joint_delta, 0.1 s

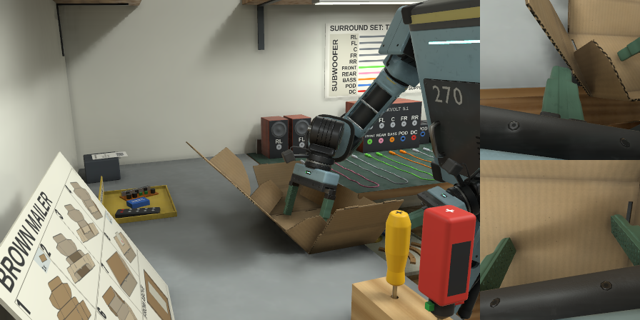R joints 42 29 -49 117 27 -94 -141, 420 -125 838, 32 10 -94, 30 -95 0, 110. L joints 63 34 -119 135 -40 -97 98, 313 87 880, 90 -23 -37, -25 -97 -1, 0. Torso joints 479. Base. Camera 819 807 1230, -25 -94 -24, -96 26 -3

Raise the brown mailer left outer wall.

R504495501474496513500501 L492495513503508480497501
